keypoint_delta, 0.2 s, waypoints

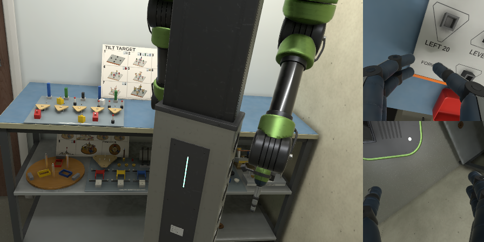R 396 751 1001, 7 98 19, 35 -21 91, 126, tips 0 -75 146, 12 74 147, -12 74 147. L 114 581 1561, 0 100 0, 94 0 34, 27, tips 0 23 146, 12 -21 146, -12 -21 146. Base. Camera 1509, 5 42 91, 99 -12 0

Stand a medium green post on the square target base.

R500500500500500500500500500i500500500m500500500 L436492496490500503505499492t500500500i500500500m500500500 B500500500
